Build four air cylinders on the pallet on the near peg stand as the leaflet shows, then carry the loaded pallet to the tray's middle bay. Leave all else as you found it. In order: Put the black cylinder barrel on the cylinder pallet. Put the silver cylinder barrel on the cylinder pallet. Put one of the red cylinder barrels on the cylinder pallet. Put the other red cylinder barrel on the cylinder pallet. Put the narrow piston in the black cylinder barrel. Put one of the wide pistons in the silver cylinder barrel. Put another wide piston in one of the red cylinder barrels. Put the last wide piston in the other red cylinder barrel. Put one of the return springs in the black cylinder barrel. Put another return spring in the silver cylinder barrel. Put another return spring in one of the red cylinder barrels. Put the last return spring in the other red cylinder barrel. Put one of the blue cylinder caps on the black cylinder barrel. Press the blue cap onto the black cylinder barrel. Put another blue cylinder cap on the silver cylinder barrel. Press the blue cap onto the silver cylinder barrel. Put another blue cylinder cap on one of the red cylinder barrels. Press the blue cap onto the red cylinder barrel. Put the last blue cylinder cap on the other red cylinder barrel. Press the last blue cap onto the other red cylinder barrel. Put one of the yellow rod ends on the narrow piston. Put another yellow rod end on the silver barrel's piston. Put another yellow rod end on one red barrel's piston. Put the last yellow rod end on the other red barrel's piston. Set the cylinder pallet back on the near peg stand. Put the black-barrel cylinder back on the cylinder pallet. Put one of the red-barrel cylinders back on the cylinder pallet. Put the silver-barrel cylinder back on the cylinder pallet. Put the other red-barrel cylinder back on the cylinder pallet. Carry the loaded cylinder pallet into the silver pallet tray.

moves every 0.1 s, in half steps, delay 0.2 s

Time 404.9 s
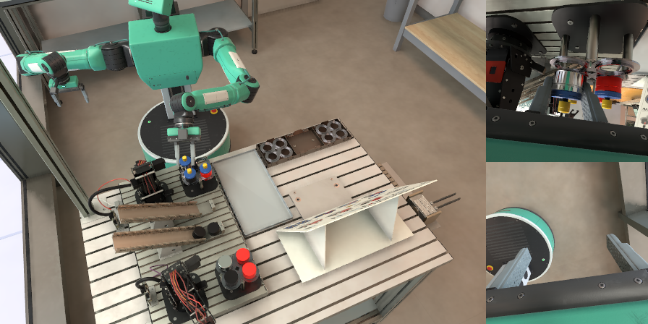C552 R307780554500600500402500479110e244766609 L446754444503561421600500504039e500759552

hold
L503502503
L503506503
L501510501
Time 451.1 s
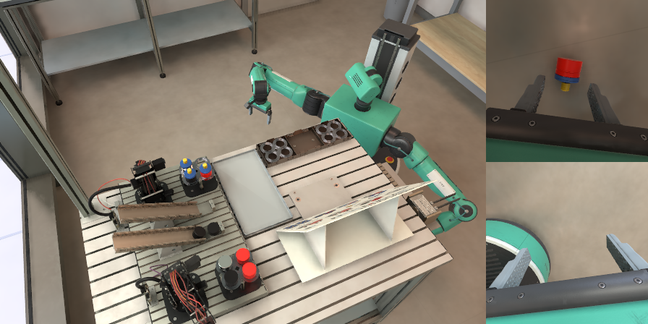C552 R518856604500600500421500562110e519842687 L685973447529596500500500400062e747878468

L497502503500500465500
L496502501499500470500
L497502500499500476500
L499502501499500484500
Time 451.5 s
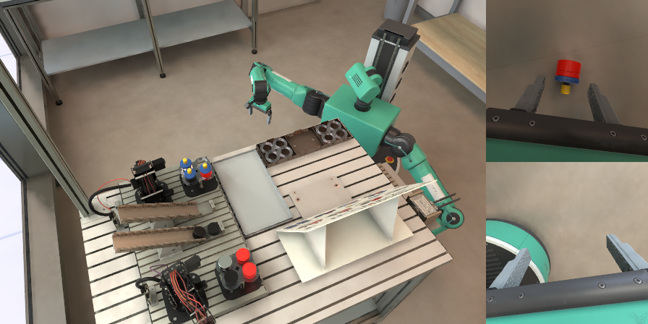C552 R518856604500600500421500562110e519842687 L684974447553585500500500400062e736888465

L500502500500500492500
hold
hold
hold
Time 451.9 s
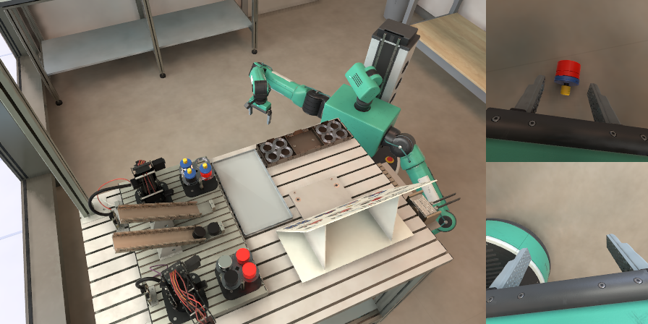C552 R518856604500600500421500562110e519842687 L684974447562579500500500400062e732890465

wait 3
L501500501
hold
L500500500
hold
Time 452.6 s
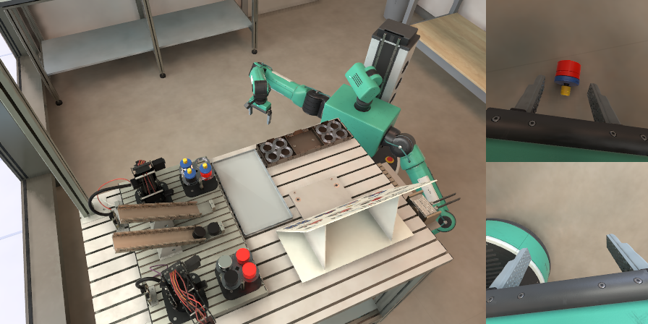C552 R518856604500600500421500562110e519842687 L684974447562579500500500400062e732890465

hold
L504504499
L511512500500500500497
L520522501
L524528499
L521526499
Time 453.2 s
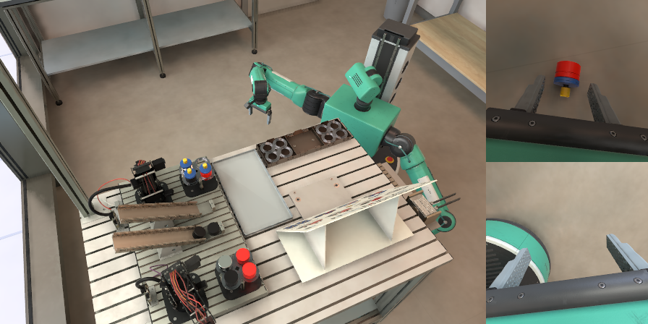C552 R518856604500600500421500562110e519842687 L685976447562579500500500400060e733890465

L514516500
L507508499
hold
hold
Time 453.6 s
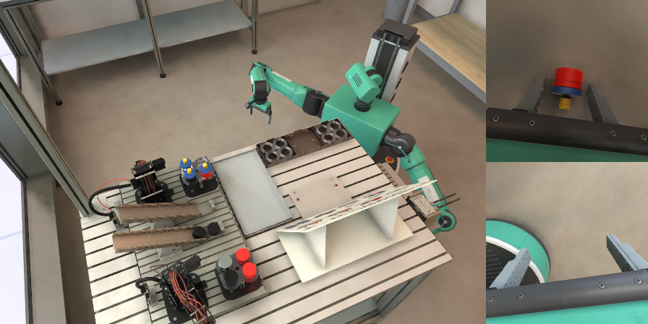C552 R518856604500600500421500562110e519842687 L690981447562579500500500400059e734891466

L500498500500500500469
hold
hold
hold
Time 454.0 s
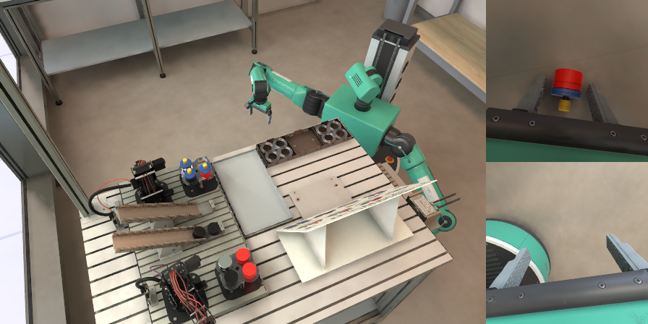C552 R518856604500600500421500562110e519842687 L690981447562579500500500400039e734891466

hold
hold
L500488500
L500474500
L500456500497498503500
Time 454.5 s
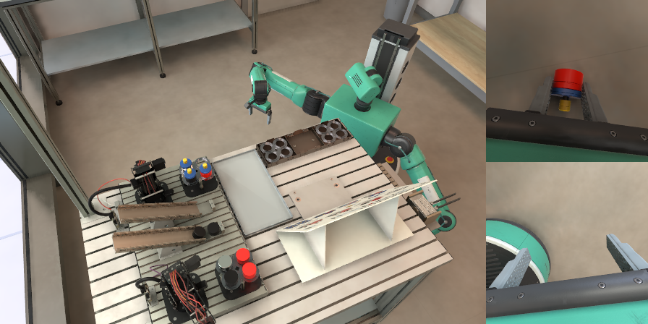C552 R518856604500600500421500562110e519842687 L690981447562579500500500400039e734891466

L499444501497496506500
L498448504497492514500
L498460504497488523500
L500472506495486527500
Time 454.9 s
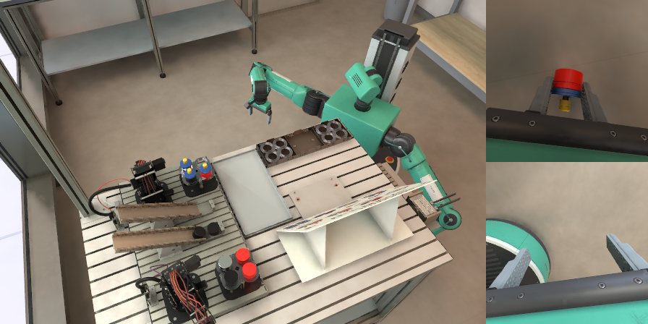C552 R518856604500600500421500562110e519842687 L690970447557582500503498400039e740884466

L498478504493484531500
L497482503492482532500
L497484503492482532500
L497486503493484534500
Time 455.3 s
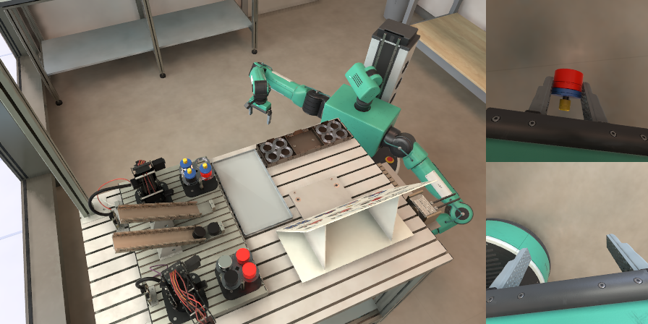C552 R518856604500600500421500562110e519842687 L689965448538592501516495401039e750875468

L497488503493484534500
L497490506492482532500
L497490503492482532500
L497490503492484532500
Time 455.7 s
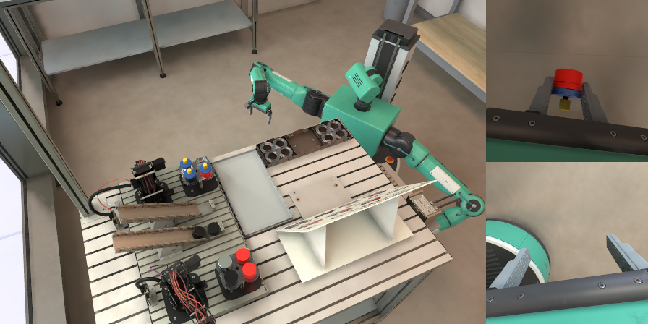C552 R518856604500600500421500562110e519842687 L688963449515599499529495405039e759864472

L497490503493484531500
L497492503495486527500
L499492501495488524500
L500494500495492515500
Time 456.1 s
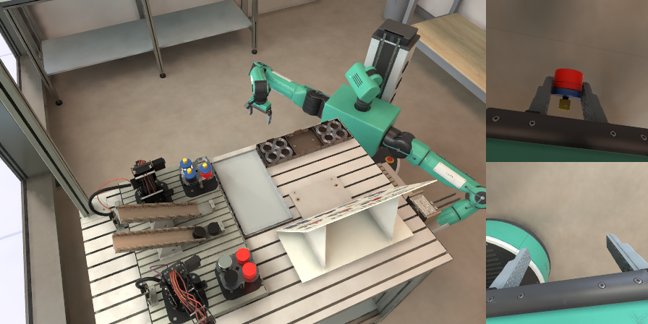C552 R518856604500600500421500562110e519842687 L688961449493600495541498409039e764853475

L500496500497496508500
hold
hold
hold
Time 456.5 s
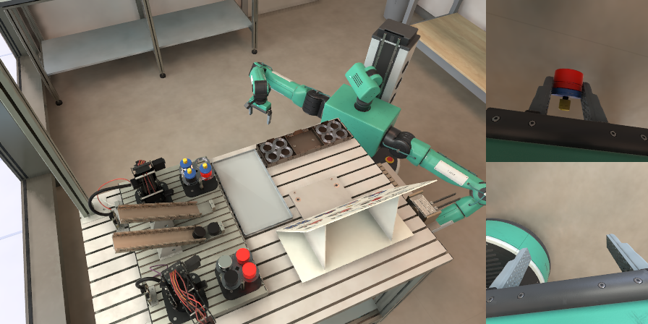C552 R518856604500600500421500562110e519842687 L687961449485599492545499411039e765849476

hold
B499499501
B499497502
B498495503
B498494504
B497493505
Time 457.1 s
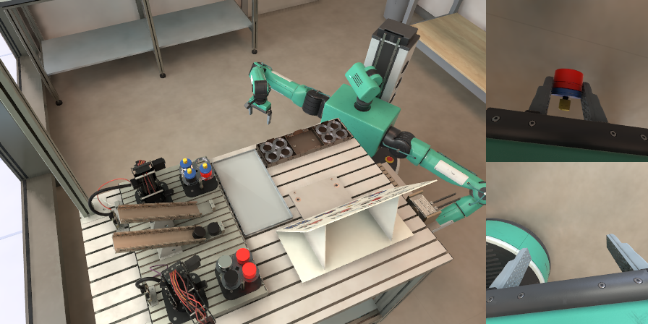C552 R517856604500600500421500562110e518842687 L688961450485599492545499411039e765849477

B497492506
B496491506
B496491506
B496491506
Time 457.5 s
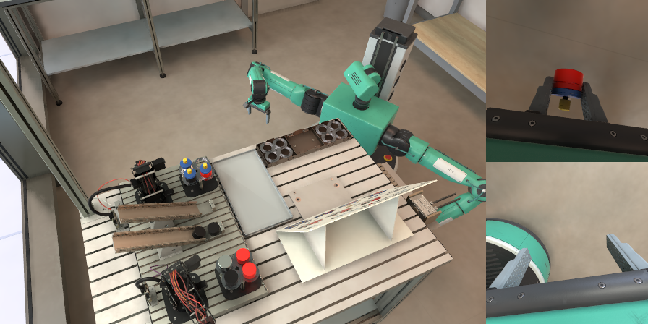C552 R515856605500600500420500560110e515842688 L688961454486599492547499412039e766849482

B496491507
B496491507
B496491506
B497492505
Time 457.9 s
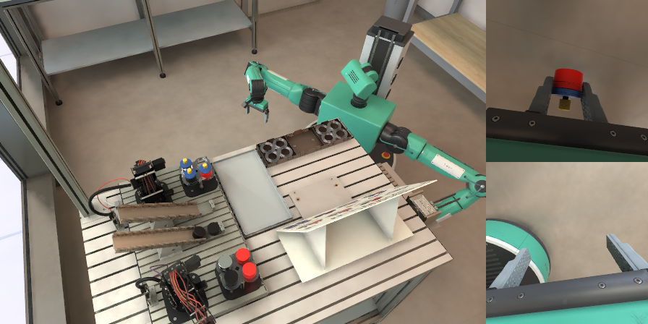C552 R513856606500600500419500559110e511842689 L689961458486599491548499413039e766849488

B497493505
B498494505
B498495504
B499497502
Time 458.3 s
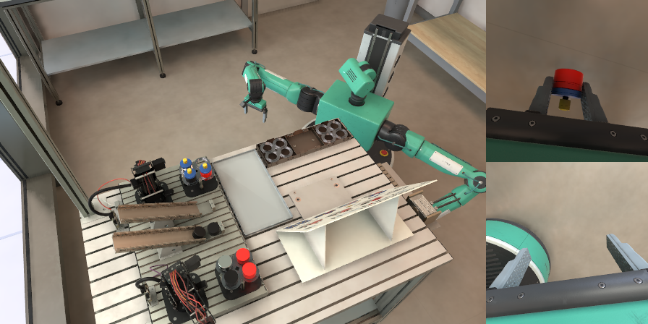C552 R511856607500600500418500557110e508842690 L689961462486599491550499413039e766849493

hold
B500499500
B499498501
B498497502
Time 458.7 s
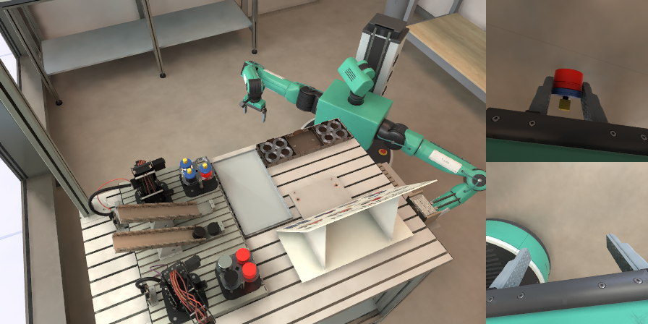C552 R510856607500600500418500557110e507842690 L689961463486599491550499414039e765849494

B498496503
B498494504
B497493505
B496492506
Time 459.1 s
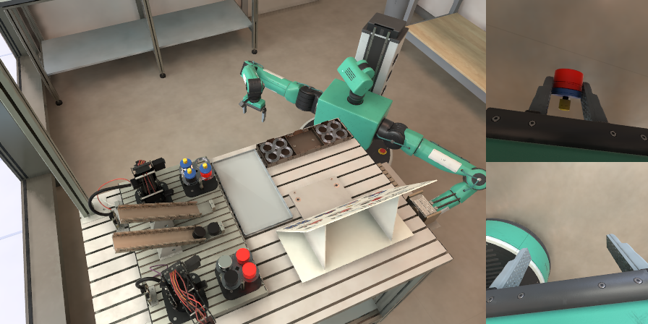C552 R510856608500600500417500556110e505842691 L689961465486599491551499414039e765849497

B496491506
B496491507
B496491507
B496491507
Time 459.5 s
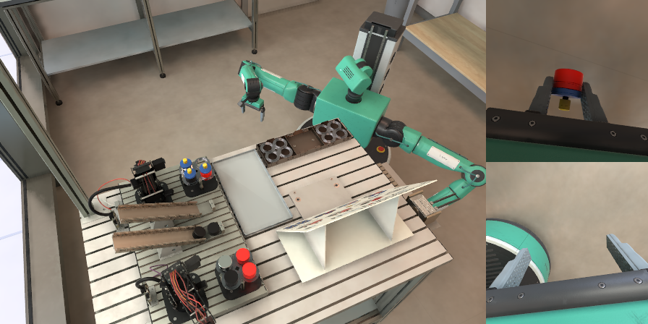C552 R507856609500600500417500555110e501842692 L690961469486599491552499415039e765849503

B497490506
B497491506
B497492505
B497493505
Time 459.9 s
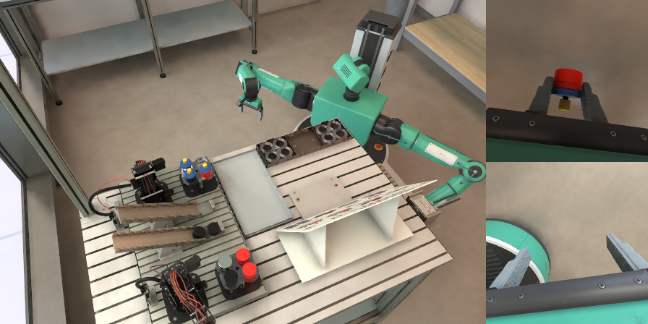C552 R505856610500600500415500553110e497842692 L690961474486599490554499416039e765849509

B497494504
B498496503
B499497502
hold
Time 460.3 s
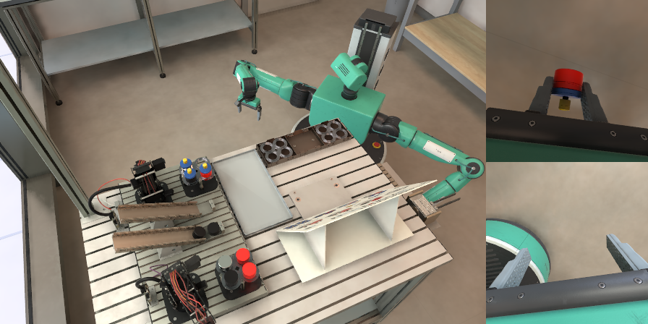C552 R503856610500600500415500552110e495842693 L690961477486599490555499417039e764849512

hold
B499499501
B498497503
B498495504
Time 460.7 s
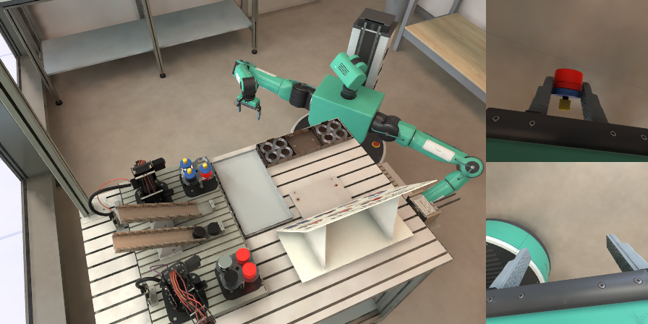C552 R503856610500600500415500552110e494842693 L690961477486599490555499417039e764849513

B498494504
B497493505
B496492506
B496491506
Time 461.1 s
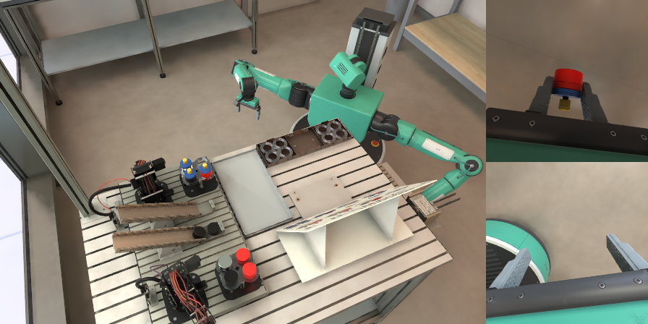C552 R501856611500600500414500551110e491842693 L690961480487599490556499417039e764849517

B496491506
B496491507
B496490507
B496490506
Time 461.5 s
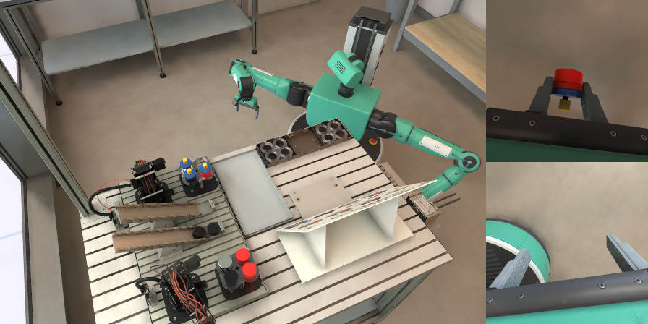C552 R499856612500600500413500549110e488842694 L691961484487599490558499419039e764849523

B497491506
B497493506
B497494505
B497494504
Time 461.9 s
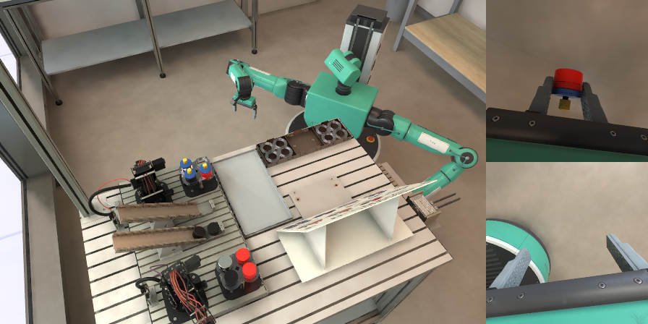C552 R497856612500600500412500548110e484842694 L691961489487599490560499420039e763849529

B498495503
hold
hold
B500499501
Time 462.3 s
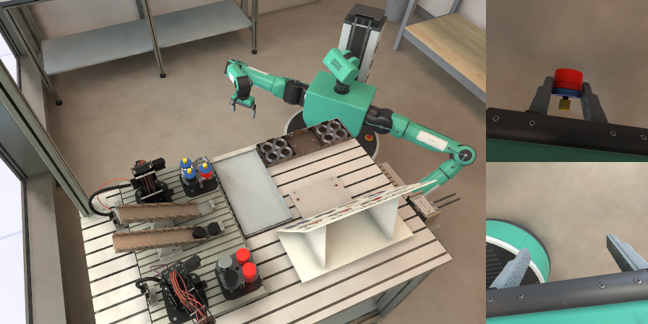C552 R495856613500600500412500547110e482842695 L691961491487599489560499420039e762849532

B499498502
B498496502
B498495503
B498494504
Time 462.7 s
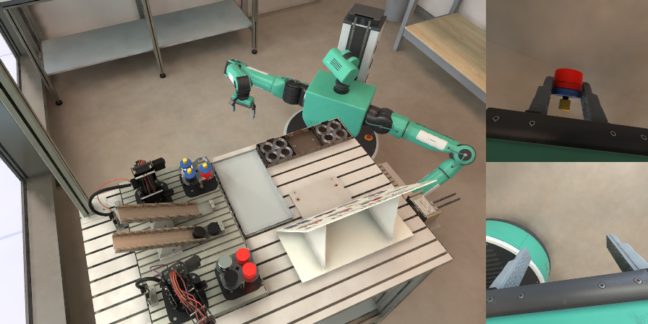C552 R495856613500600500411500546110e481842695 L691961492487599489561499421039e762849533

B497493505
B496492506
B496491506
B496491506
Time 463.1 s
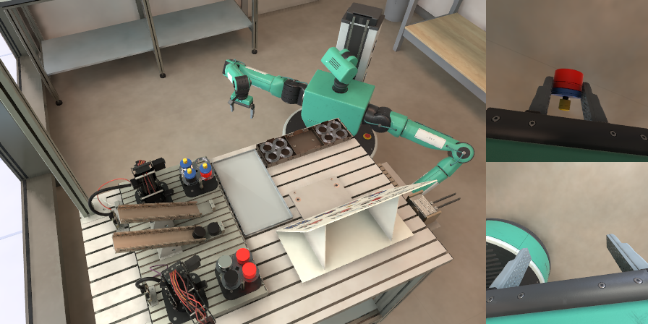C552 R493856613500600500411500545110e478842695 L690961495487599489562499421039e762849537

B496491507
B496490507
B497490506
B497492506
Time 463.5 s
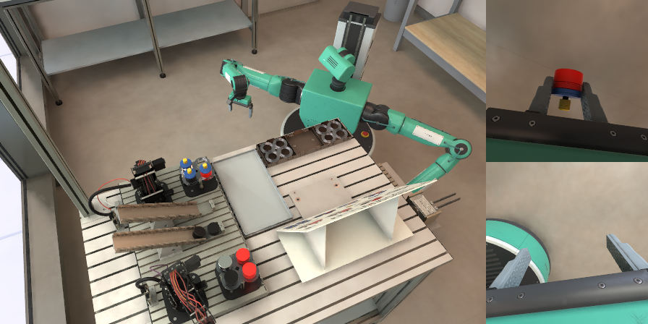C552 R491856614500600500410500543110e474842695 L690961500487599489563499423039e760849543

B497493506
B497493505
B497494504
B498496503
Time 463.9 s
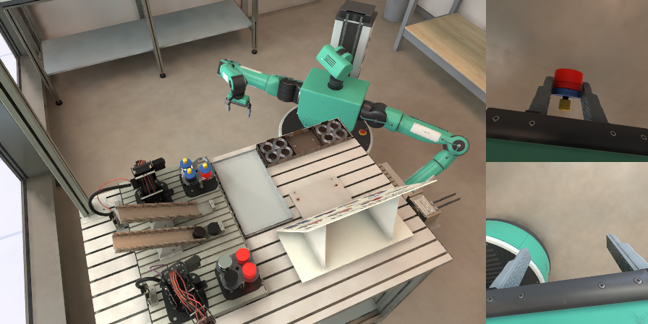C552 R489856614500600500409500542110e470842696 L690961504488599489565499424039e759849548

B499498502
hold
B500499500
B499498501
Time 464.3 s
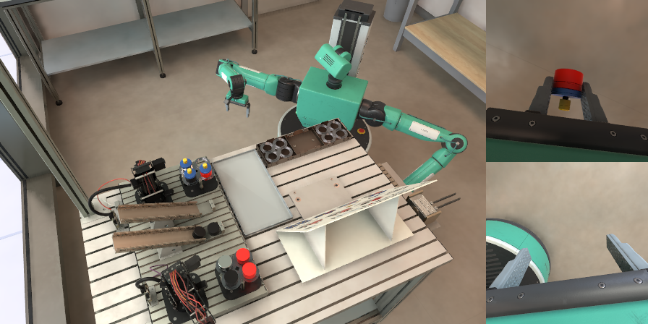C552 R488856615500600500409500541110e469842696 L690961506488599489565499424039e759849550

B498496503
B498495504
B498494504
B497493505
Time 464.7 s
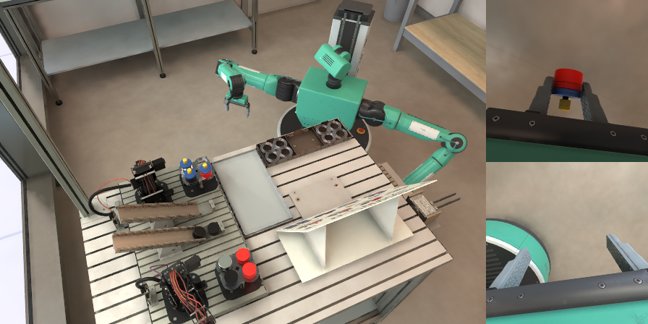C552 R487856615500600500409500541110e467842696 L690961507488599489566499425039e759849552

B496492506
B496491506
B496490506
B496490507
